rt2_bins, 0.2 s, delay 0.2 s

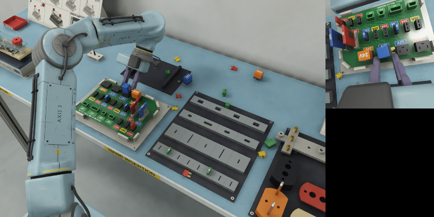R 528 153 51, -67 1 -74, 1 100 0, 25. Camera 12 -327 703, 55 39 -74, 53 -84 -5

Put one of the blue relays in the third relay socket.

0 129 128 125 128 128 128 255
